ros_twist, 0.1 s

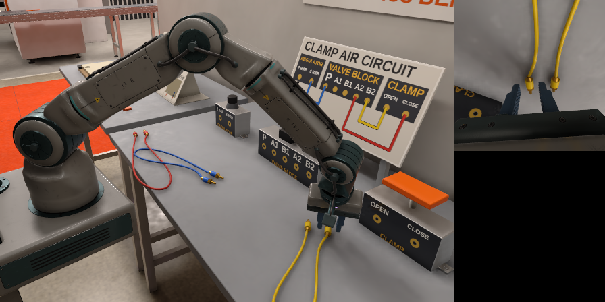R 529 -403 40, 27 19 -94, -56 83 1, 31. Base. Camera -94 -787 599, 56 69 -46, 78 -63 -1

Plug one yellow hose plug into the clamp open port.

twist: {linear: {x: 0.016, y: 0.018, z: -0.059}, angular: {x: -0.02, y: -0.03, z: 0.00}}
gripper: {position: 0.031}
cmd_vel: {linear: {x: 0.000, y: 0.000}, angular: {z: 0.00}}
